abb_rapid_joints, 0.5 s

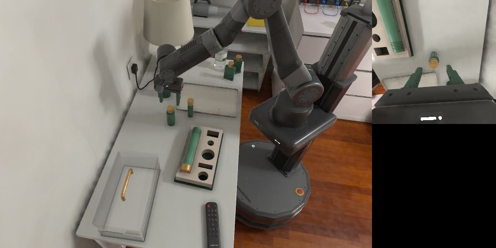R joints 29 42 82 0 56 -71, 483 -314 152, 0 0 -100, 67 -74 0, 63. Torso joints 445. Base. Camera 865 370 945, -36 -52 -77, -83 56 1
MoveAbsJ [29.4,42.0,82.0,-0.3,56.1,-71.3], vmax, fine, tool0;
g_MoveTo 63.4;
Set_torso [445.3];
Set_base [0.0,0.0,0.0];

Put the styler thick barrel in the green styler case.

MoveAbsJ [29.4,42.9,82.6,-0.3,54.6,-71.3], vmax, fine, tool0;
g_MoveTo 60.4;
